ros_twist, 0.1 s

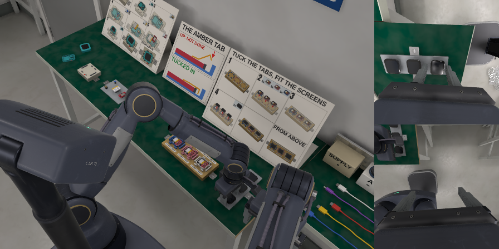R 301 -255 284, 0 0 -100, 0 -100 0, 110. L 451 -58 26, 0 0 -100, -99 14 0, 46. Camera -81 -337 1085, 48 43 -76, 66 -75 0

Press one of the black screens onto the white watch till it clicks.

right_twist: {linear: {x: 0.000, y: 0.000, z: 0.000}, angular: {x: 0.00, y: 0.00, z: 0.00}}
right_gripper: {position: 0.110}
left_twist: {linear: {x: 0.000, y: 0.000, z: 0.000}, angular: {x: 0.00, y: 0.00, z: 0.00}}
left_gripper: {position: 0.032}
